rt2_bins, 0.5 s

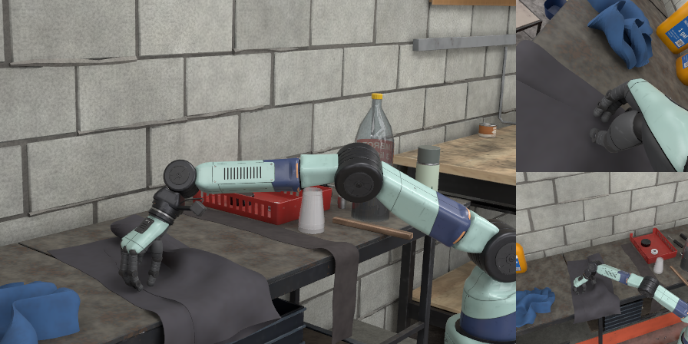R 808 31 917, -2 -2 -100, 82 58 -3, 16, tips 15 31 125, 23 62 125, 6 62 125, -10 40 66, -21 39 59. Camera 687 1647 1524, -7 -97 -22, -100 7 2

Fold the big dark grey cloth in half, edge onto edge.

0 128 128 128 128 128 128 217 127 122 130 128 129 129 128 129 130 128 128 129 128 128 129
